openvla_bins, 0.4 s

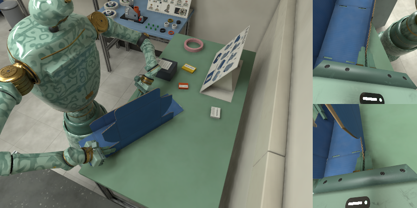R -210 216 976, 67 -2 75, 58 64 -50, 2. L -110 -15 1151, -44 85 29, -57 -51 65, 3. Base. Camera 1726, -1 -62 -78

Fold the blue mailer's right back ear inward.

128 128 128 142 125 142 0 128 128 128 129 127 129 0 128 128 128
